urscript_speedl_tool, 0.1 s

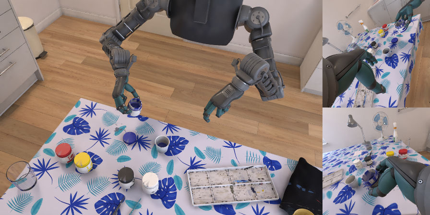R -100 798 720, 59 68 -44, -60 0 -80, 52, tips 16 12 124, 25 79 125, 6 80 125, -10 43 56. L 231 729 630, 1 100 -2, 86 0 50, 80, tips 15 1 124, 24 -94 126, 6 -94 125, -10 -40 66. Base. Camera 919, 2 74 67, 100 -2 0

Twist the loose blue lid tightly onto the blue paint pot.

speedl(in_tool([-0.133, -0.046, -0.132, -0.02, 0.41, 0.03]), a=5) # right
rq_move(156) # right
set_thumb([0.000, 0.000, 0.000]) # right
set_index([0.000, 0.000, 0.000]) # right
set_middle([0.000, 0.000, 0.000]) # right
set_ring([0.000, 0.000, 0.000]) # right
speedl(in_tool([0.110, -0.168, 0.024, 0.00, 0.00, 0.00]), a=5) # left
rq_move(42) # left
set_thumb([0.000, 0.000, 0.000]) # left
set_index([0.000, 0.000, 0.000]) # left
set_middle([0.000, 0.000, 0.000]) # left
set_ring([0.000, 0.000, 0.000]) # left
set_base([0.000, 0.000, 0.00])
